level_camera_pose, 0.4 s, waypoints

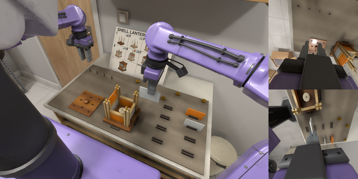R 81 377 368, 1 100 -1, 41 0 91, 2. L -246 410 632, 0 100 0, 92 0 -40, 32. Base. Camera 626, 2 71 70, 100 -3 0
R520594342501600499541500591002 L439603408500600500592500460032 B500500500

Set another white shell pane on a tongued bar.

R502591358500600500542500591000
